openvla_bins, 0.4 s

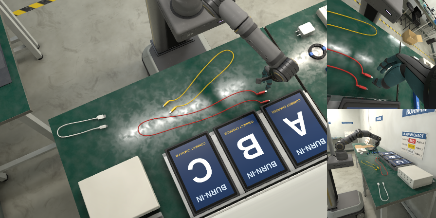R 401 -99 1296, 6 61 79, 4 -80 60, 24, tips 13 21 104, 20 57 105, 5 58 105. Base. Camera 2081, -7 -33 -94

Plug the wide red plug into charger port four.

129 136 144 142 135 78 77 128 128 128 128 128 128 128 128 128 128 128 128
